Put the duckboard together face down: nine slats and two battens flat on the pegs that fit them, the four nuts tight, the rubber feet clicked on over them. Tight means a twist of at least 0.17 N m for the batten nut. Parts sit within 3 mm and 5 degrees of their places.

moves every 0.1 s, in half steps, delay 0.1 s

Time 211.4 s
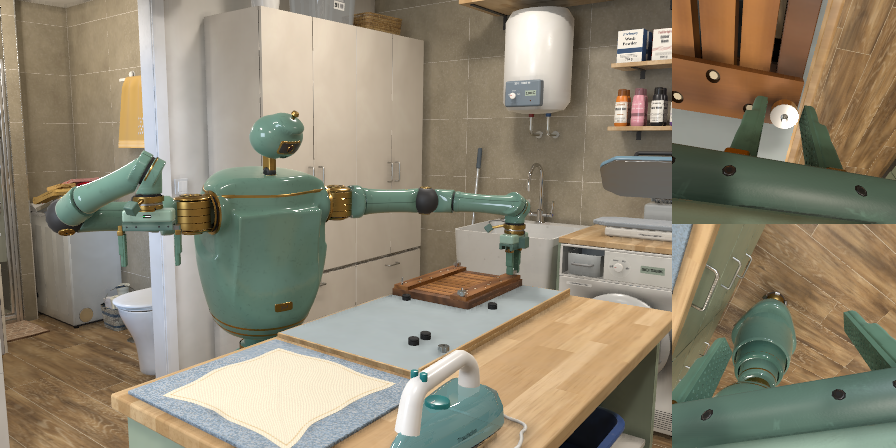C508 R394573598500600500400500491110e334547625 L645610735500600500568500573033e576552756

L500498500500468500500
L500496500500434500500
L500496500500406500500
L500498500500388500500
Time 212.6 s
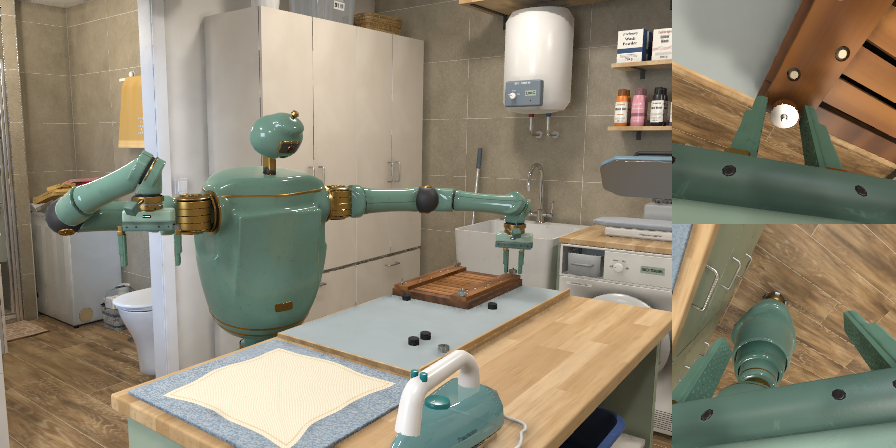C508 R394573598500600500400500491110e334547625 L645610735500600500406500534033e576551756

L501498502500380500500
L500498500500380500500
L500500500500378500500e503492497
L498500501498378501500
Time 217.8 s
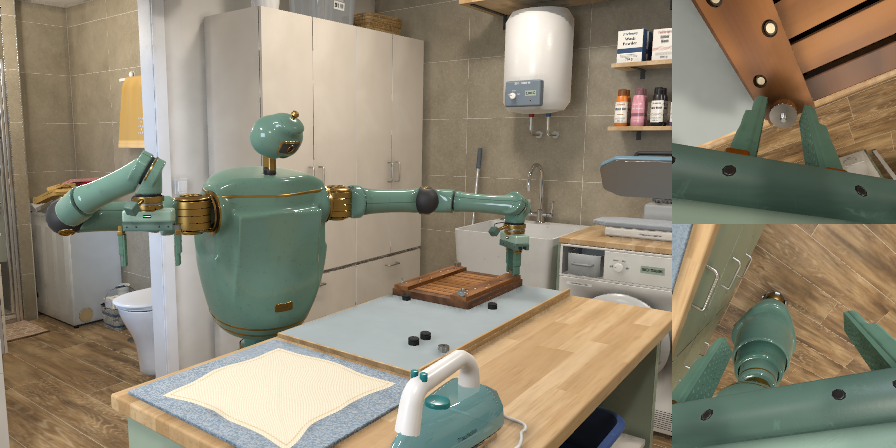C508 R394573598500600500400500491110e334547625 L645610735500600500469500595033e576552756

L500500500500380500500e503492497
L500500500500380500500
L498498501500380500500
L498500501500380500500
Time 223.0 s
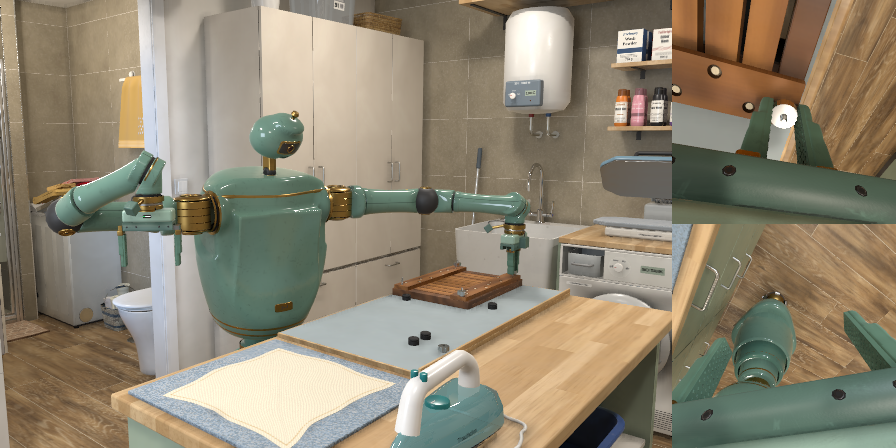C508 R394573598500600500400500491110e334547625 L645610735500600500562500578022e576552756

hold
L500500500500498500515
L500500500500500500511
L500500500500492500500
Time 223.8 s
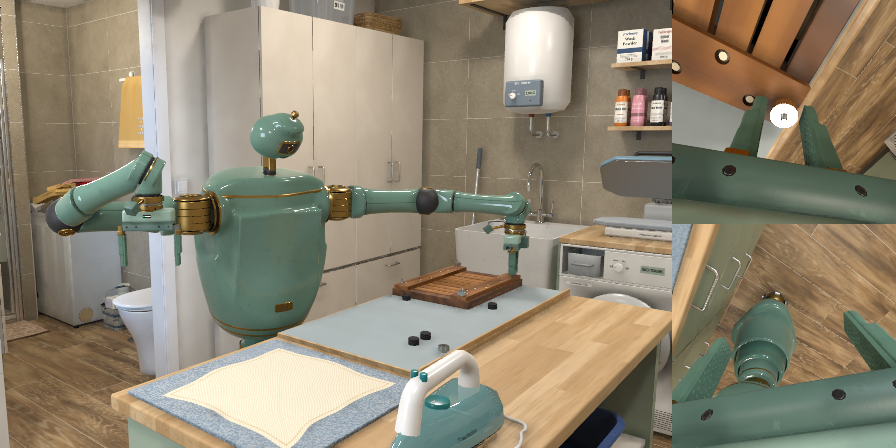C508 R394573598500600500400500491110e334547625 L645610735500600500535500594033e576552756

L498498501500380500500
L500500500500380500500
L500500500500378500500e503492497
L500500500500378500500
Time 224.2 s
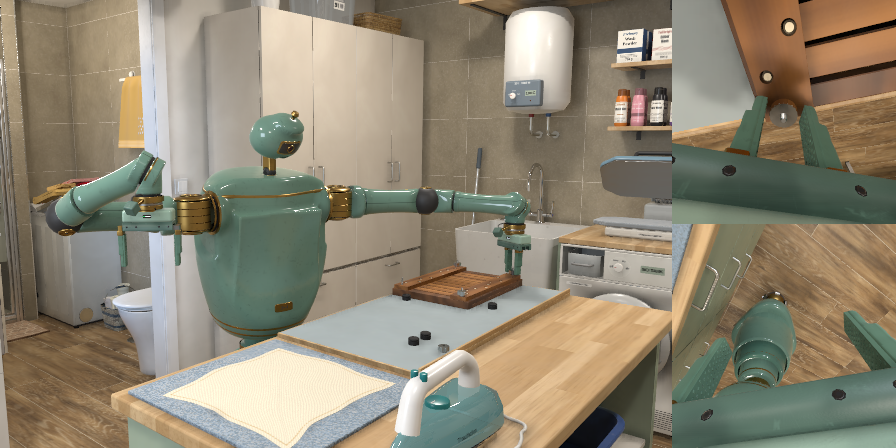C508 R394573598500600500400500491110e334547625 L645610735500600500450500587033e576552756

L498498501500380500500
L499498503500380500500
L501498502500380500500
L500498500500380500500
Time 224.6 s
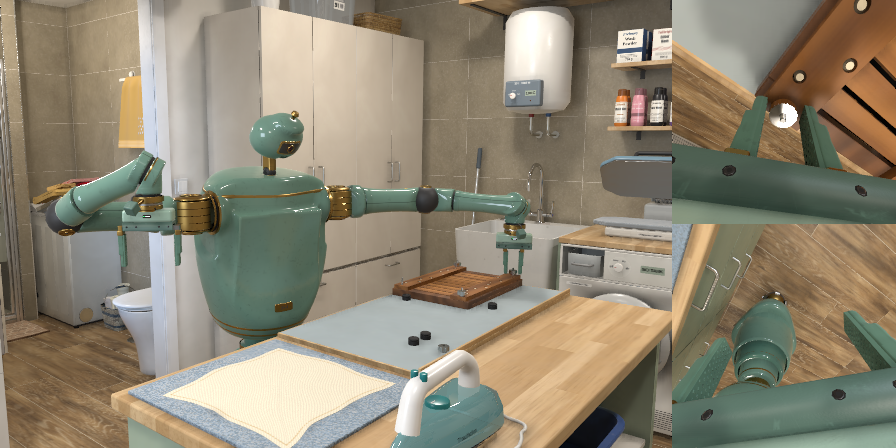C508 R394573598500600500400500491110e334547625 L645610735500600500401500516033e576551756

L499500498501380502500
L500500500498378501500e503492497
L500500500500380500500
L499498503500380500500
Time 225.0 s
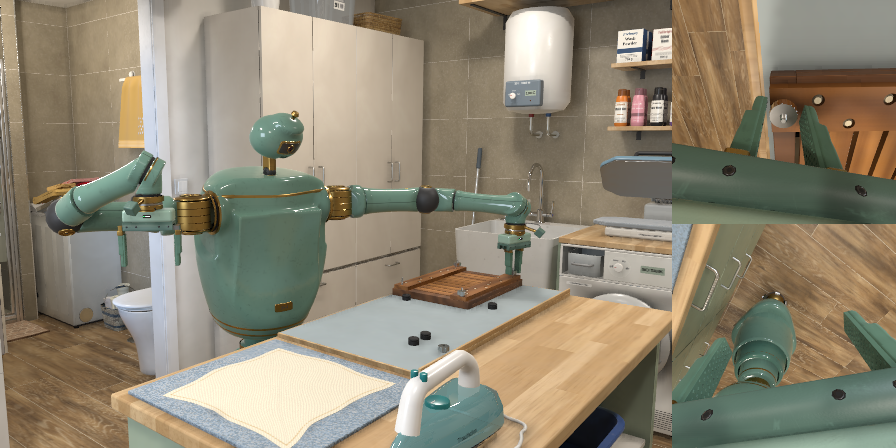C508 R394573598500600500400500491110e334547625 L646610735500600499425500433033e576550755

L498500501500380500500
L498500501500378500500
L500498500500378500500
L501498502500380500500
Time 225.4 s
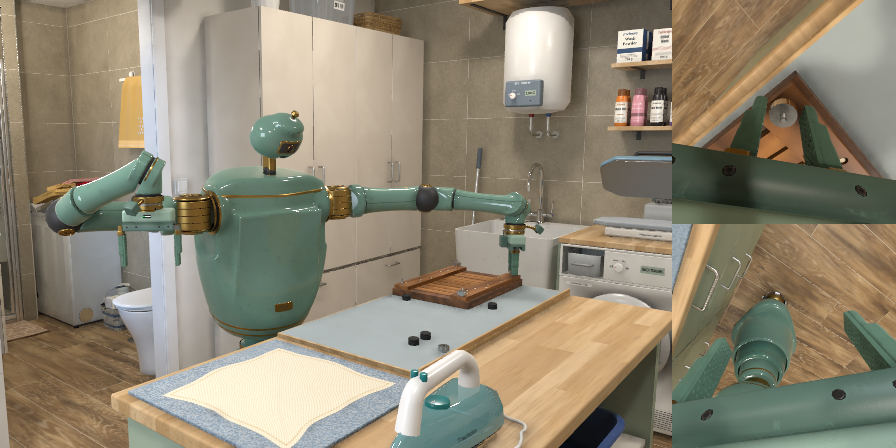C508 R394573598500600500400500491110e334547625 L645610735500600500505500400033e576550756

L500498500500380500500
L498500501500380500500e502488499
L498500501500380500500
L500498500500384500500
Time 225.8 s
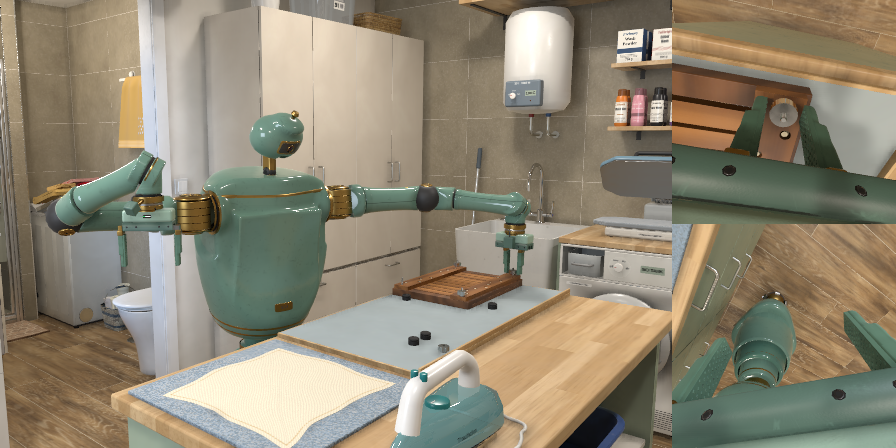C508 R394573598500600500400500491110e334547625 L645610735500600500580500440033e576549755

L501498502500408500500
L500500500499438498467
L498500501499470498500
L498498501500490500500
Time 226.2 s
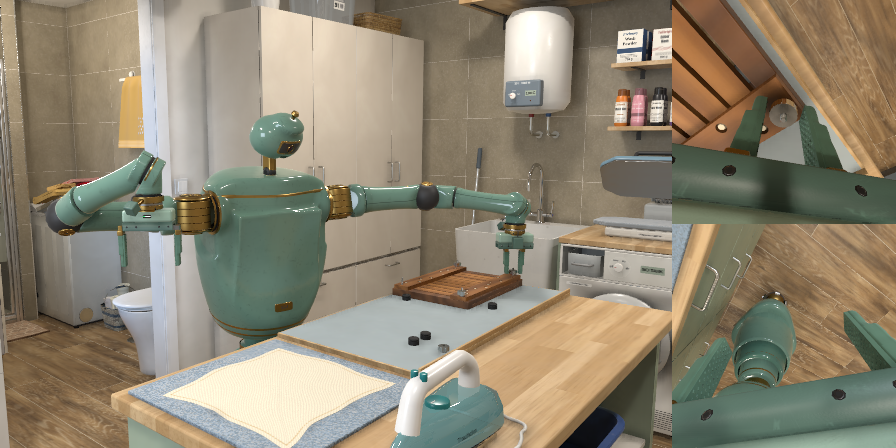C508 R394573598500600500400500491110e334547625 L646610735500600500600500500033e576548755

hold
L498498501500506500500
L498500501500534500500
L498500501500568500500
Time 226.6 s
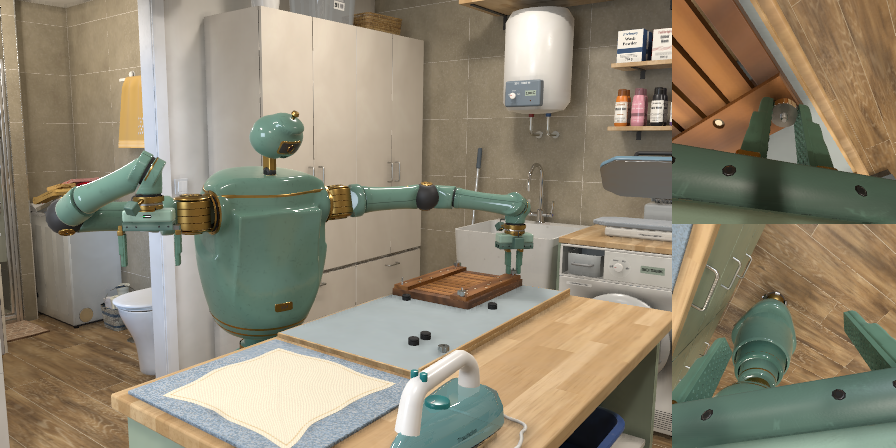C508 R394573598500600500400500491110e334547625 L646610735500600500600500507022e576548756

L499500503500596500500
L498500501500614500500
L500500500500620500500
L500500500500620500500
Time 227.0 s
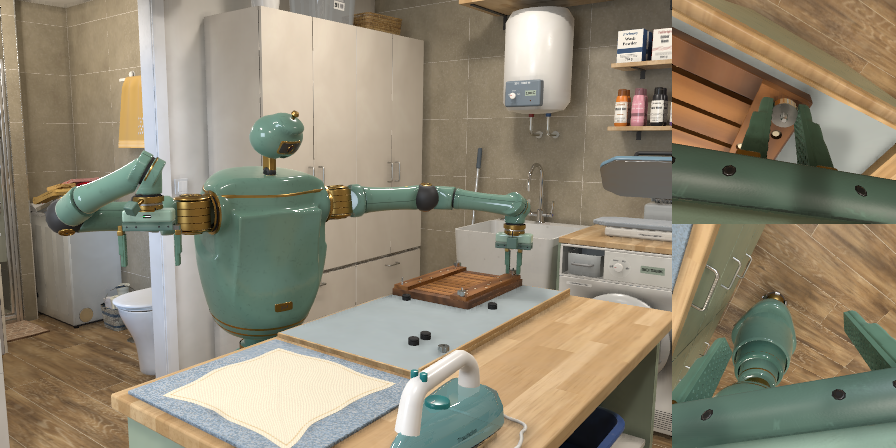C508 R394573598500600500400500491110e334547625 L645610735500600500584499446022e576549756

L500500500500620500500
L500500500500622500500
L500500500500622500500e503496497
L500500500500620500500
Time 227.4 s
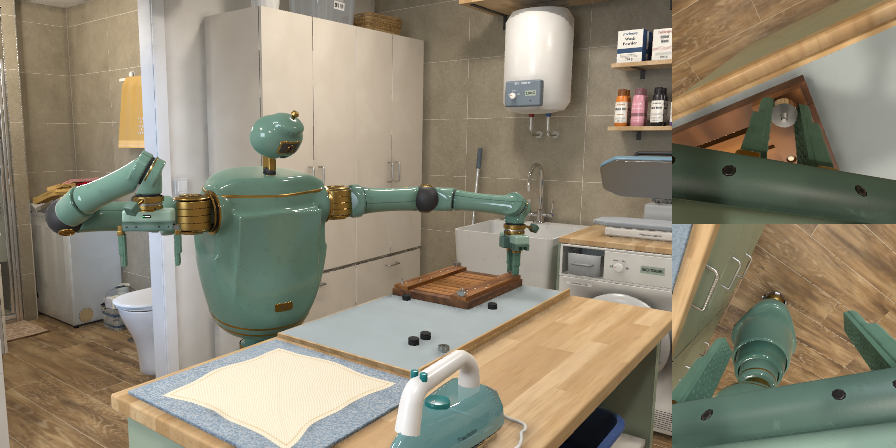C508 R394573598500600500400500491110e334547625 L645610735500600499511499401022e576550756

L500500500500620500500
L500500500500620500500
L500500500500620500500
L500500500500620500500
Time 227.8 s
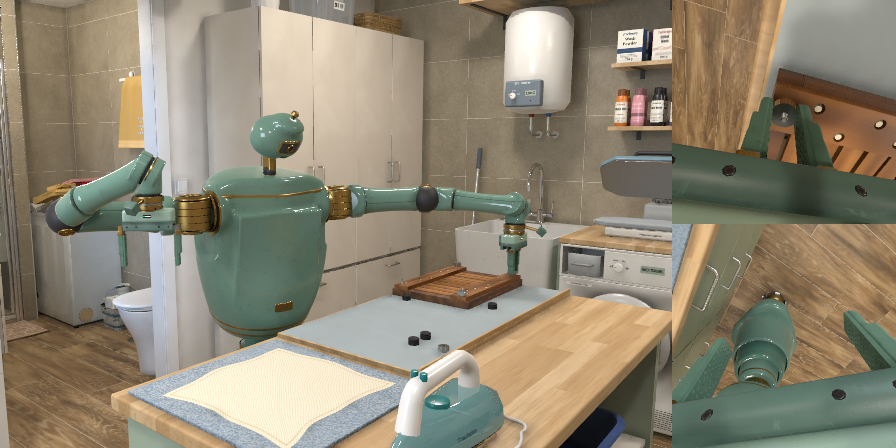C508 R394573598500600500400500491110e334547625 L645610735500600499438500421022e576550756

L500500500500622500500
L498500501500622500500
L498500501500620500500
L498500501500620500500e502496499
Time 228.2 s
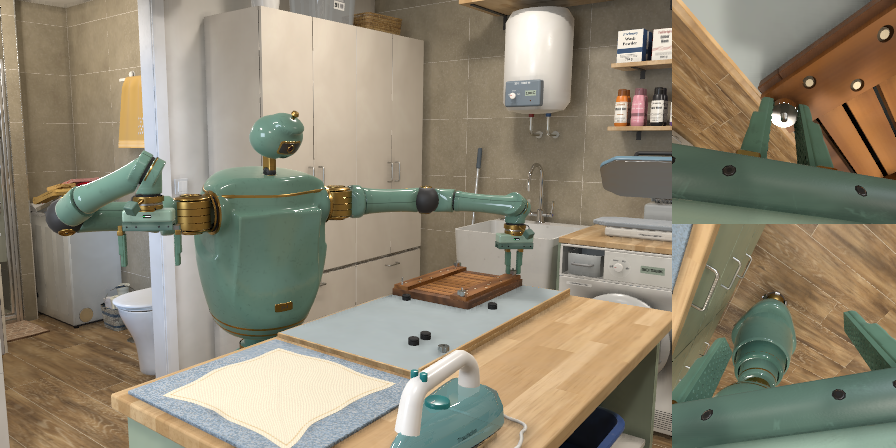C508 R394573598500600500400500491110e334547625 L645610735500600499400500498022e576551756

L498500501500620500500
L498500501500620500500
L498500501500622500500
L498500501500622500500
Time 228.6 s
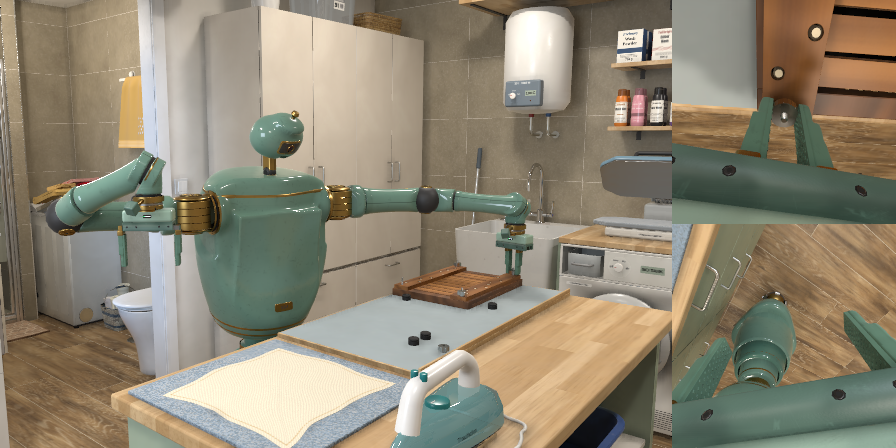C508 R394573598500600500400500491110e334547625 L646610735500600500444500583022e576551756

L498500501500620500500
L498500501500618500500
L498500501500606500500
L498500501500586500500
